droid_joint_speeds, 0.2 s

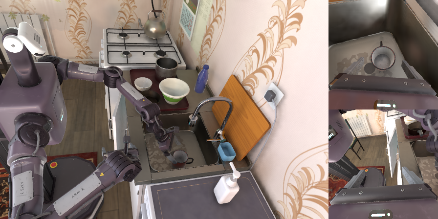R joints 53 82 -42 117 -71 52 -135, 371 -193 928, -16 82 -54, 99 13 -10, 110. L joints 84 -5 -94 55 -48 -24 -63, 672 -148 781, 59 -26 -76, -40 -91 0, 110. Torso joints 561. Camera 359 -746 1707, 23 69 -69, 97 -21 13

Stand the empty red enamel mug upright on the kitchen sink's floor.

[0.00, 0.00, 0.00, 0.00, 0.00, 0.00, 0.00, 0.00, 0.27, 0.32, 0.28, 0.69, -0.52, -0.16, 0.37, 0.00, 0.000]
